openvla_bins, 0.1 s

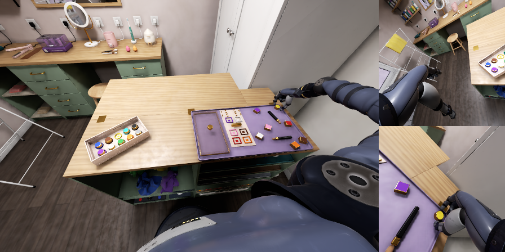R 509 -117 738, 0 62 78, -29 -75 59, 20, tips 15 22 125, 15 71 125, 7 44 74, -10 40 66, -21 39 59. L -514 82 220, 0 62 78, 60 63 -49, 96, tips 15 12 123, 21 -106 124, 4 -106 125, -13 -107 122, -28 -104 102. Camera 532, 0 -62 -78

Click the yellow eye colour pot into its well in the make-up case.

128 130 127 128 128 128 53 128 128 128 128 128 128 128 128 128 128 128 128 128 128 128 128 128 128 128 128 128 255 128 128 128 128 128 128 128 128 128 128 128 128 128 128 128
